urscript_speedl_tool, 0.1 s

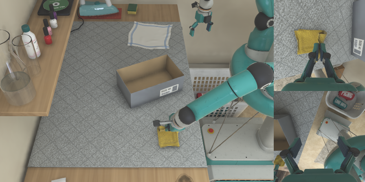R 348 923 1282, 0 100 0, 90 0 43, 96. L 149 1065 755, -21 90 39, -8 -41 91, 4. Camera 1151, 0 74 68, 100 -1 0

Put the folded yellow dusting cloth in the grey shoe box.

speedl(in_tool([0.000, 0.000, 0.000, 0.00, 0.00, 0.00]), a=5) # right
rq_move(0) # right
speedl(in_tool([0.004, -0.126, 0.016, -0.54, -0.06, -0.20]), a=5) # left
rq_move(255) # left
